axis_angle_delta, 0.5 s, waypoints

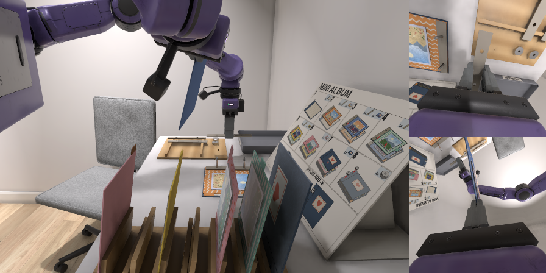R 455 -114 349, 31 92 -26, -89 37 27, 1. L 644 235 86, 0 0 -100, 29 96 0, 23. Base. Camera 342 -581 348, 25 92 -30, 97 -26 0

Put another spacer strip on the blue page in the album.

right position: 6.0 6.8 -2.1; rotation: 0.58 0.33 -0.74 36.1; gripper: 0.0
left position: 0.0 0.0 0.0; gripper: 0.0
base: 0.0 0.0 0.0
